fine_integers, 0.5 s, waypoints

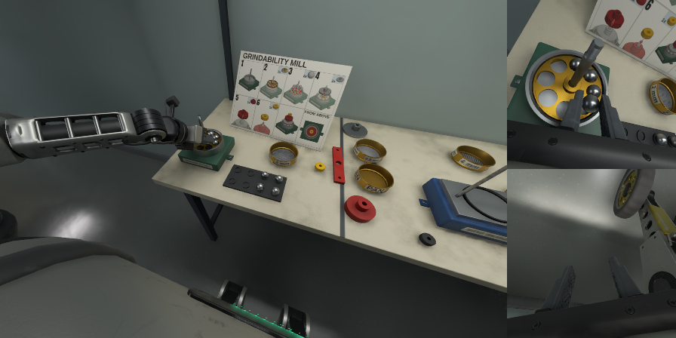R 94 -328 488, 18 11 -98, -50 87 0, 50. L 489 325 898, 70 -14 -70, 1 -98 21, 24. Base. Camera 113 26 1272, 61 21 -76, 33 -94 0
9421,-32799,48799,-7613,28374,814,5010,48883,32548,89816,27284,1310,11181,2386,0,0,0

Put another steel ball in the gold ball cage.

9420,-32799,48796,-7612,28372,815,5010,48866,32489,88246,27284,1283,11188,1686,0,-1,2
